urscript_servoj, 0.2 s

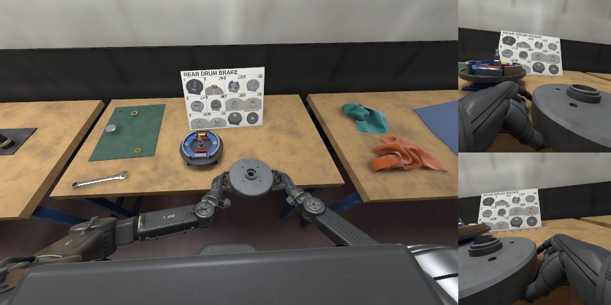R joints -20 45 -23 107 120 7 -34, 411 -202 16, 38 69 -62, 93 -30 23, 45, tips 10 0 104, 12 80 105, 5 37 63, -8 34 56, -18 33 50. L joints 24 31 -85 103 -46 -52 145, 413 -28 14, 36 -69 -63, -93 -28 -22, 46, tips 10 0 104, 13 -81 105, 5 -36 63, -8 -34 55, -17 -33 50. Torso joints 783. Base. Head -3 54. Camera 125 -5 643, 58 -3 -81, -5 -100 0
servoj([-0.3461, 0.7919, -0.4066, 1.8633, 2.0997, 0.1174, -0.5864]) # right
rq_move(111) # right
set_thumb([0.010, 0.000, 0.104]) # right
set_index([0.012, 0.080, 0.105]) # right
set_middle([0.005, 0.037, 0.063]) # right
set_ring([-0.008, 0.034, 0.056]) # right
set_little([-0.018, 0.033, 0.050]) # right
servoj([0.4252, 0.5374, -1.4850, 1.7960, -0.8022, -0.8996, 2.5240]) # left
rq_move(109) # left
set_thumb([0.010, 0.000, 0.104]) # left
set_index([0.013, -0.081, 0.105]) # left
set_middle([0.005, -0.036, 0.063]) # left
set_ring([-0.008, -0.034, 0.055]) # left
set_little([-0.017, -0.033, 0.050]) # left
set_torso([0.783])
set_base([0.000, 0.000, 0.0000])
set_head([-0.0505, 0.9500])

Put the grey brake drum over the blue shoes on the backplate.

servoj([-0.2193, 0.9415, -0.5922, 1.8859, 2.3065, 0.1853, -0.5415]) # right
rq_move(159) # right
set_thumb([0.024, 0.005, 0.105]) # right
set_index([0.014, 0.067, 0.106]) # right
set_middle([0.005, 0.037, 0.062]) # right
servoj([0.4601, 0.5483, -1.4825, 1.8190, -0.6663, -0.8478, 2.5518]) # left
rq_move(158) # left
set_thumb([0.025, -0.008, 0.105]) # left
set_index([0.015, -0.065, 0.106]) # left
set_middle([0.005, -0.037, 0.063]) # left
set_base([0.000, 0.000, 0.0002])
